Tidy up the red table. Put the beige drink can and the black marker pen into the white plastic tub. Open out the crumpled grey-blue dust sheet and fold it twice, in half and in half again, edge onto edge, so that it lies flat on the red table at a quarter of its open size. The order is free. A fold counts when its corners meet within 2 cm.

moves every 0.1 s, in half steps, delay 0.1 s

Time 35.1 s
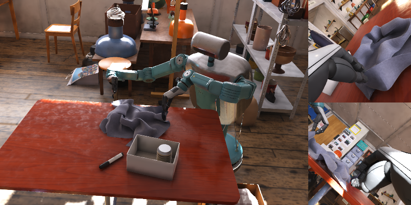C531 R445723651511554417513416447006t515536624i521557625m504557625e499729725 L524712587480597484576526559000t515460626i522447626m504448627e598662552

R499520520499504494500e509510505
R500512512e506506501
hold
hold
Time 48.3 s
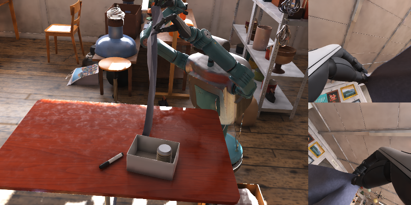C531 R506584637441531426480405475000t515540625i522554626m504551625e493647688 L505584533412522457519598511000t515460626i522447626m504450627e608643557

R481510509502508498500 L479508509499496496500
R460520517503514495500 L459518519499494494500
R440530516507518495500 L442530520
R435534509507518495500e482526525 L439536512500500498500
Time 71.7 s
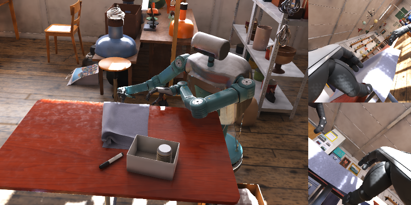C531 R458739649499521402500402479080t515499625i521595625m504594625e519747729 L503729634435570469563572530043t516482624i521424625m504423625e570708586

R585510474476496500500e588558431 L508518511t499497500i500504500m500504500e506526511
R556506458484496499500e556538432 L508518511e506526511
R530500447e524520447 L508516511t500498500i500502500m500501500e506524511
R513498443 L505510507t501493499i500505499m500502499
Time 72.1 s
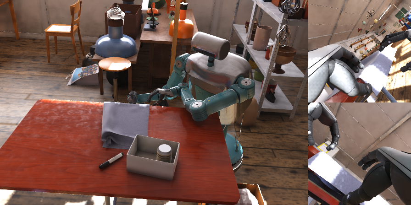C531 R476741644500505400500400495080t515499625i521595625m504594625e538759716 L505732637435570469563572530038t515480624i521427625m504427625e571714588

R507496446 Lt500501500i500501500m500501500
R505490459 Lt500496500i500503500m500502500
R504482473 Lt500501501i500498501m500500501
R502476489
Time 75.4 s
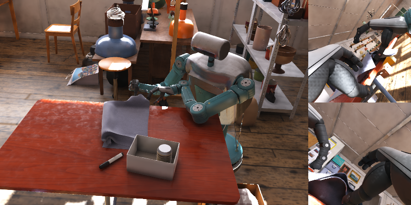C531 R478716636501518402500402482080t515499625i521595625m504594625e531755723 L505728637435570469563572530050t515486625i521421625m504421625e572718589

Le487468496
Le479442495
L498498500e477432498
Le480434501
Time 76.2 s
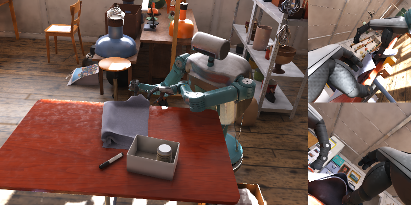C531 R478716636501517402500402483080t515499625i521595625m504594625e531754723 L505728637435569469562572530050t515486625i521421625m504421625e566699589

hold
hold
hold
hold
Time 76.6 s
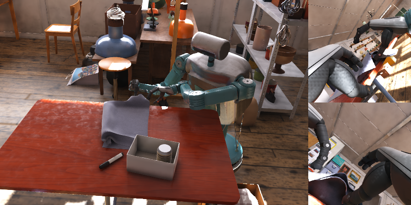C531 R478716636501517402500402483080t515499625i521595625m504594625e531754723 L505728638435570469563572530050t515486625i521421625m504421625e566697590

L493498497t500505500i500494500m500494500
L487498496t500511500i500489500m500489500
L483496495t500514500i500486500m500486500e504512497
L483496497e504518497
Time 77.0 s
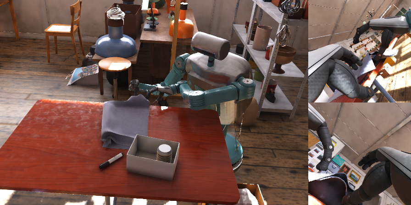C531 R478716636501518402500402482080t515499625i521595625m504594625e531754723 L503728637435570469563572530065t515493625i521413626m504413625e566697589

L483498497e504516497
L481498495e502514498
L481498495e502512500
L477498494e504514499
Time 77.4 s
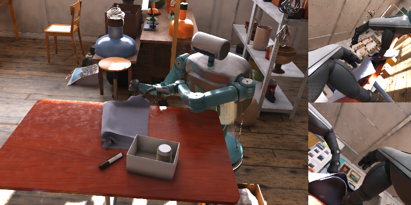C531 R478716636501518402500402482080t515499625i521595625m504594625e531754723 L499727636435570469563572530080t515501625i521406626m504406625e567701589

L475496494e504520501
L473500494e506528501
L470500493e507530503
L470500493e507528505
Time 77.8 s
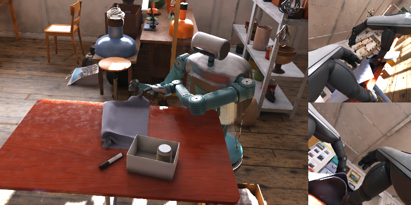C531 R478716636501518402500402482080t515499625i521595625m504594625e531754723 L494727635436570469563572530080t515501625i521406626m504406625e568705589

L472500492e505522505
L474500492e503514506
L483500497e501506504
hold
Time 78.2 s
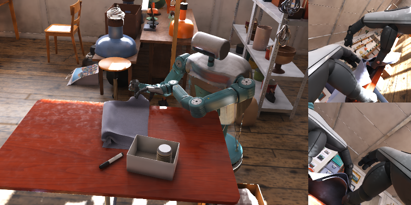C531 R478716636501518402500402482080t515499625i521595625m504594625e531754723 L488727633435570469563572530080t515501625i521406626m504406625e569709590

L500500500
hold
hold
hold
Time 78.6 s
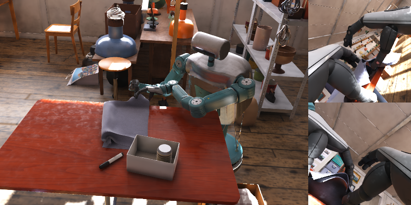C531 R478716636501518402500402482080t515499625i521595625m504594625e531754723 L488727633435570469563572530080t515501625i521406626m504406625e569710590

hold
L498498500t500497500i500503500m500504500
L496494501t500491500i500509500m500510500e501510504
L496492501t500489500i500511500m500512500e503516506
L498494500t500489500i500511500m500512500e503516506
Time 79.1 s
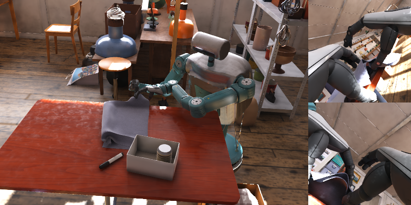C531 R478716636501518402500402482080t515499625i521595625m504594625e531754723 L488726633435570469563572530072t515497625i521410626m504410625e569710590

L498492502t500490500i500511500m500510500e503512506
L496494503t500492500i500505500m500505500e503512506
L498492500t500498500i500504500m500503500e503510504
L500492498t500497500e502510502
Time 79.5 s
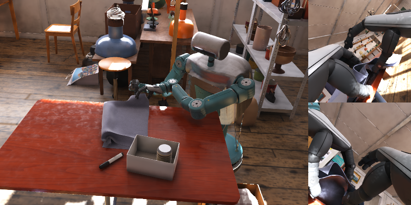C531 R478716636501518402500402482080t515499625i521595625m504594625e531754723 L487725634435570469563572530047t515485625i521423626m504423625e569713591

L502492498i500503500e502506500
L504492497t500492499i500506499m500503500
L506490497t500499500i500501500m500501500
L505490495i500498500
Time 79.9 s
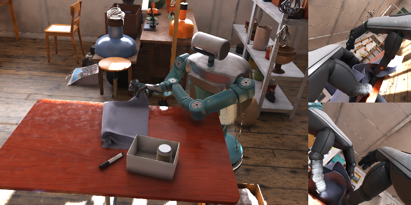C531 R478716636501517402500402483080t515499625i521595625m504594625e531755723 L487723633435570469563572530040t515481624i521426625m504425625e570714591

L505490495i500497500m500499500
L505488495
L503488495
L503488495
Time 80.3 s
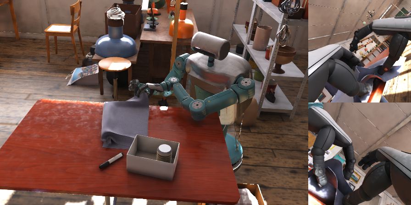C531 R478716636501518402500402482080t515499625i521595625m504594625e531755723 L488721632435570469563572530041t515481625i521425625m504425625e570714590

L501492496
hold
L500500500
hold
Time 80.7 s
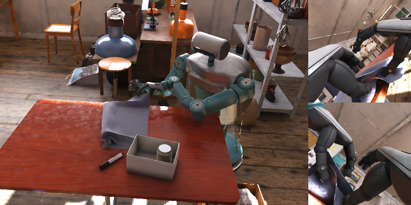C531 R478716636501518402500402482080t515499625i521595625m504594625e531755723 L489719632435570469563572530042t515482625i521425625m504425625e570713589

hold
R498500498t500502500i500495500m500497500
R498502498502500500500t500503500i500493500m500495500
R498504498504500499500t500503499i500493500m500495500
R498506498504500499500t500503499i500493500m500495500
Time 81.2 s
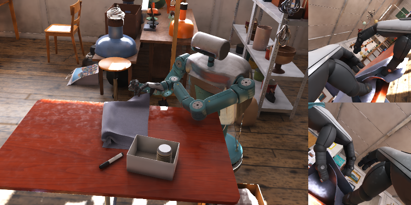C531 R478716636501518402500402482075t515501625i521590625m504591625e530754723 L489719632435570469563572530042t515482625i521425625m504425625e570713589

R498506498504500501500t500504500i500494500m500495500
R498506500504500501500t500506500i500494500m500495500
R498506500504500499500t500506500i500494500m500495500
R498506498504500499500t500505500i500495500m500495500
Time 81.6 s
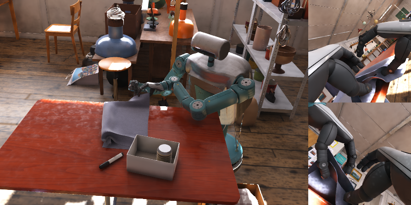C531 R477717636501521402501402479063t516506624i521582625m505585625e530754724 L489719632435570469563572530042t515482625i521425625m504425625e570713589

R496506499t500505500i500495500m500495500
R496506501504500499500t499505500i500495500m500495500
R498506500t499505500i500496500m500495500
R498506500504500501500t500505500i500496500m500495500
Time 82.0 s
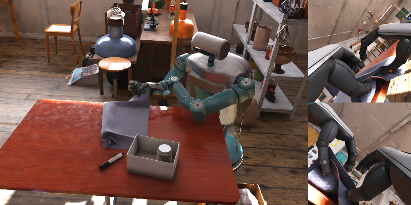C531 R477719636501523403500403477051t515512624i521576625m505579625e529753725 L489719632435570469563572530042t515482625i521425625m504425625e570713589

R498506498t500505500i500496500m500495500
R498506500504500499500t500504500i500496500m500495500
R498506500504500499500t500504500i500496500m499495500
R498506500t500504500i500496500m499495500
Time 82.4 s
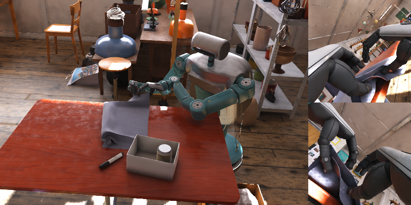C531 R476720636501526403500403474039t515518624i521571625m505573625e528753726 L489719632435570469563572530042t515482625i521425625m504425625e570713589

R498506500t500504500i500496500m500495500
R498506500t500504500i500496500m500495500
R500506502t500504500i500496500m500495500
R500506502502500500500t500504500i500496500m500495500
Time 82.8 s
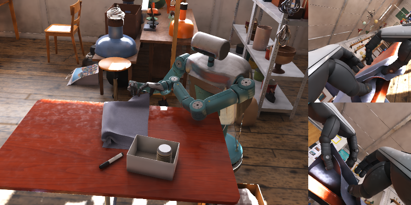C531 R476721636501527404500404473029t515522624i521566625m504566625e528753726 L489719632435570469563572530042t515482625i521425625m504425625e570713589

R500506502t500504500i500496500m500495500
R500506502t499505500i500496500m500495500
R500508502t499505500i500496500m500495500
R500508502t500505500i500496500m500495500
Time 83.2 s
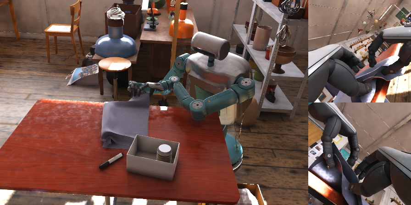C531 R476723636501528404500404472019t516527624i521561625m504560625e529753726 L489719632435570469563572530042t515482625i521425625m504425625e570713589

R500506502t500505500i500496500m500495500
R498506502t500505500i500496500m500494500
R498506502t500505500i500495500m500494500
R500506502t500505500i500495500m500494500
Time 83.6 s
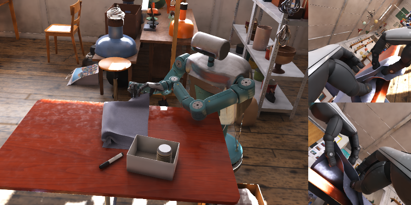C531 R476724637501528404500404472007t515533624i521556625m504554626e529753726 L489719632435570469563572530042t515482625i521425625m504425625e570713589

R500506502t500505500i500495500m500495500
R500506500t500505500i500495499
Rt500506499i500494498
hold
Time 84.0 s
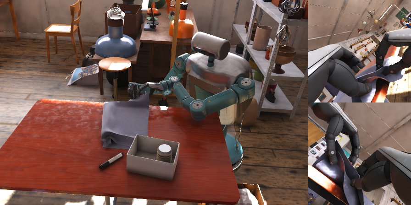C531 R476726637501528404500404472000t515536625i521552626m504549627e530753726 L489719632435570469563572530042t515482625i521425625m504425625e570713589

Rt500508498m501496498
Rt500513496i499493498m501494497
Rt501517494i498491496m501493496
hold
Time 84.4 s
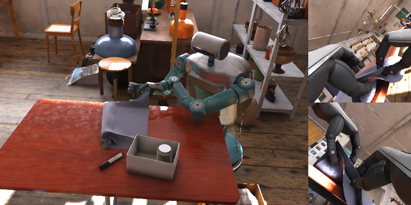C531 R476726637501528404500404472000t516537625i522550625m504549627e530753726 L489719632435570469563572530042t515482625i521425625m504425625e570713589

hold
hold
Ri500491497
hold
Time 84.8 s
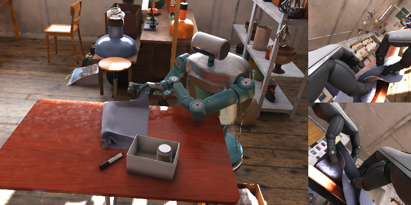C531 R476726637501528404500404472000t516538625i520549625m505548626e530753726 L489719632435570469563572530042t515482625i521425625m504425625e570713589

R497498496500502500500
R493498493500504500500
R490496489500504500500
R490496489500504500500
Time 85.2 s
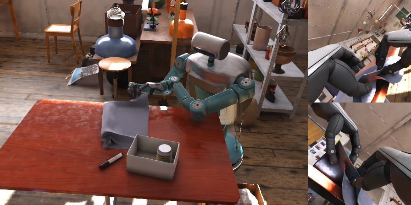C531 R475725636500528404500404472000t517538625i521549625m505548626e530753725 L489719632435570469563572530042t515482625i521425625m504425625e570713589

R490496489500506500500
R490496489
R493498493498504500500
hold
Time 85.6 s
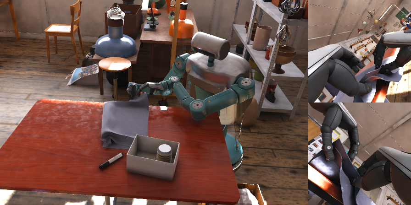C531 R473724634497528404499404472000t517538625i521549625m505548626e529754724 L489719632435570469563572530042t515482625i521425625m504425625e570713589

R500500500500500500500
hold
hold
hold
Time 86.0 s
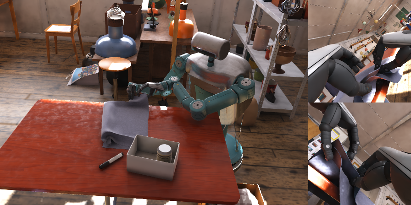C531 R473724634496528404499404472000t517538625i521549625m505548626e529754723 L489719632435570469563572530042t515482625i521425625m504425625e570713589

hold
R498500502 L501500504t500494500i500504500m500505500
L501500508t500488500i500510500m500510500
R498500502e497496509 L502500510t500492500i500511500m500511500
R498500502 L501502508t500496499i500502500m500501500
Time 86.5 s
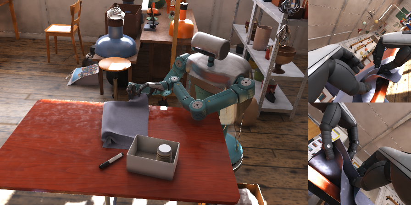C531 R473724634496528404499404472000t517538625i521549625m505548626e529754723 L489719632435570469563572530032t515476625i521429625m504430625e570713590

R497502505 L501502508t500499500i500501500m500501500
R497500505 L501500508t500499500i500501500m500501500
L501500508t500494498i500505499m500504499
R498500502 L501500508t500498500i500502500m500502500
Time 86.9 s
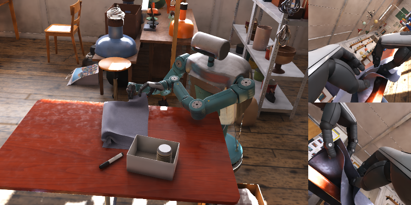C531 R472724635496528404499404472000t517538625i521549625m505548626e528753725 L489720634435570469563572530023t515472624i521434625m504434625e570714591

R497500505 L502500510t500498500
L501500508t500495499i500502499m500501500
L503500504t500501500i500501500m501500500
Lt500497499i500503499m500502499
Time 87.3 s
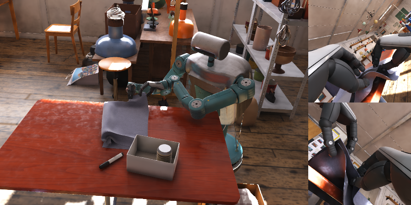C531 R472724636496528404499404472000t517538625i521549625m505548626e528753725 L490720636435570469563572530017t515468624i521436625m504436625e569714593

Lt500503501i500499501m500500501
Lt500499500i500499500m500501500
Lt501495499i500502500m500501500
Lt500501500i500500501m500499500
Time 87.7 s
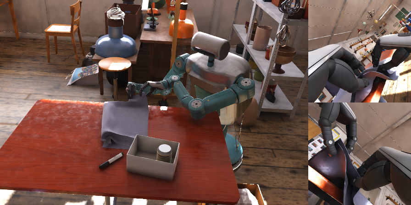C531 R472724635496528404499404472000t517538625i521549625m505548626e528753725 L490720636435570469563572530016t515468624i521437625m504437625e569714593

Lt500503501i500499501m500499500
hold
hold
hold
